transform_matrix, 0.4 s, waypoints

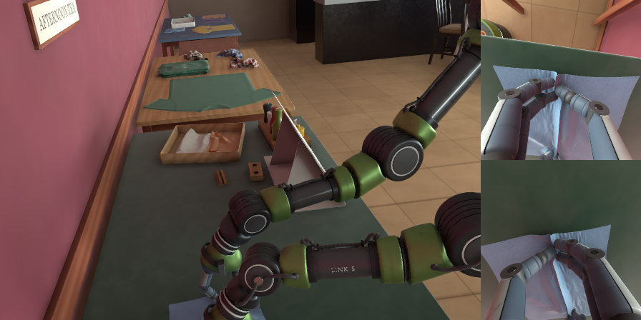R 738 -109 16, -1 0 -100, -100 4 1, 0, tips 0 -15 144, 12 -2 144, -12 -2 145. L 739 82 16, -1 0 -100, 100 5 -1, 0, tips 0 1 143, 12 -17 144, -12 -10 146. Base. Camera 740 699 743, -7 -90 -42, -99 11 -7
right matrix: -0.040 -0.999 -0.012 0.738 -0.999 0.040 0.001 -0.109 -0.001 0.012 -1.000 0.016; gripper: 0.000; thumb: 0.000 -0.015 0.144; index: 0.012 -0.002 0.144; middle: -0.012 -0.002 0.145
left matrix: -0.050 0.999 -0.013 0.739 0.999 0.050 -0.003 0.082 -0.002 -0.014 -1.000 0.016; gripper: 0.000; thumb: 0.000 0.001 0.143; index: 0.012 -0.017 0.144; middle: -0.012 -0.010 0.146
base: 0.000 0.000 0.000

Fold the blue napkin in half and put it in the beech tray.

right matrix: -0.041 -0.999 -0.013 0.736 -0.999 0.041 0.000 -0.109 0.000 0.013 -1.000 0.026; thumb: 0.000 0.000 0.138; index: 0.012 -0.011 0.140; middle: -0.012 -0.014 0.139
left matrix: -0.050 0.999 -0.014 0.738 0.999 0.050 -0.002 0.081 -0.001 -0.014 -1.000 0.026; thumb: 0.000 -0.012 0.135; index: 0.012 -0.013 0.143; middle: -0.012 0.005 0.140
